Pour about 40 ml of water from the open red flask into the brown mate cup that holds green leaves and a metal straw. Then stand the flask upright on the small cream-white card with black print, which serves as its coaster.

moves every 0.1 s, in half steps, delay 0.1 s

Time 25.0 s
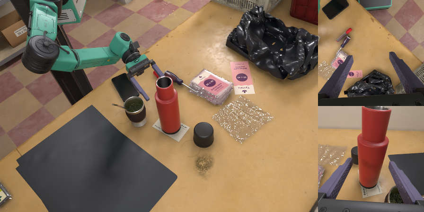C552 R481672401554536424418500442080e398621404 L484617496499600500500500600080e446589552

R478444538
R486458522
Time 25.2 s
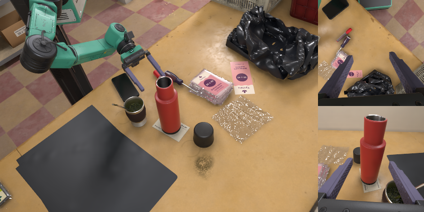C552 R478665407554536424418500442080e397620404 L484617496499600500500500600080e446589552

R490472510
R495486505
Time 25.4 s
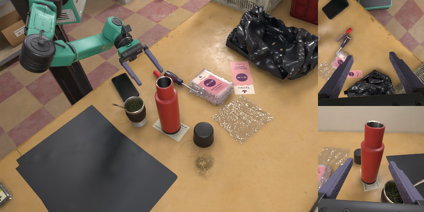C552 R477662408554536424418500442080e396619403 L484617496499600500500500600080e446589552

hold
hold
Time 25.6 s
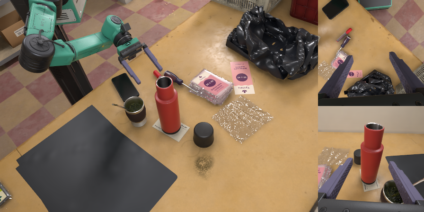C552 R476661409554536424418500443080e396619403 L484617496499600500500500600080e446589552

R498498502
hold
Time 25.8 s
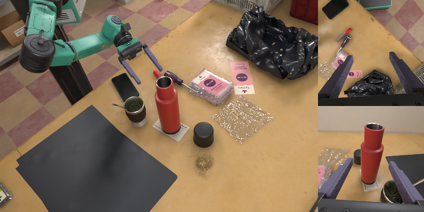C552 R477661409553536424418500443080e396619403 L484617496499600500500500600080e446589552

hold
hold
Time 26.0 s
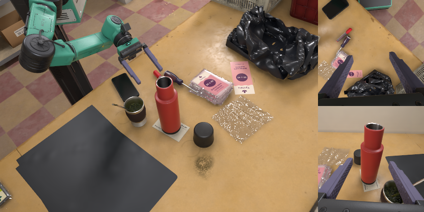C552 R476661409554536424418500443080e396619403 L484617496499600500500500600080e446589552

hold
hold
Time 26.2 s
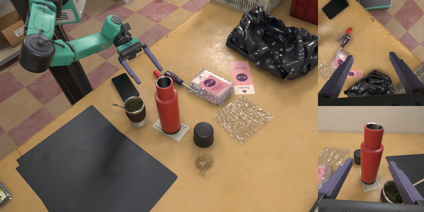C552 R476661409554536424418500443080e396619403 L484617496499600500500500600080e446589552

hold
hold
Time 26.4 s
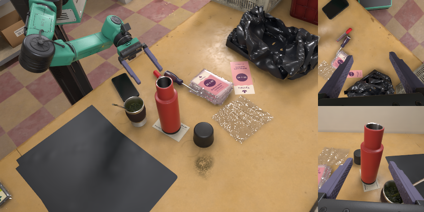C552 R476661409553536424418500443080e396619403 L484617496499600500500500600080e446589552

hold
hold
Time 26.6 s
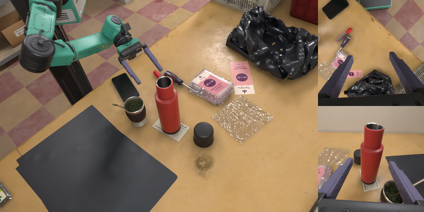C552 R476661409554536424418500443080e396619403 L484617496499600500500500600080e446589552

hold
hold
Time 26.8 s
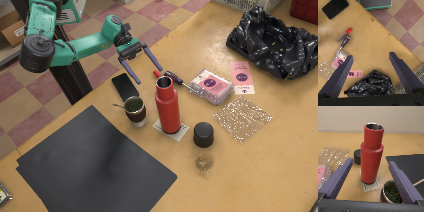C552 R476661409554536424418500443080e396619403 L484617496499600500500500600080e446589552

hold
hold
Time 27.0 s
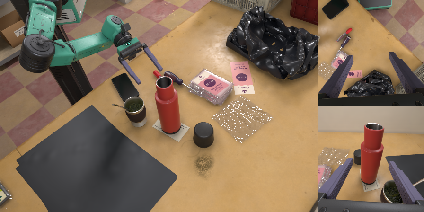C552 R476661409554536424418500443080e396619403 L484617496499600500500500600080e446589552

done
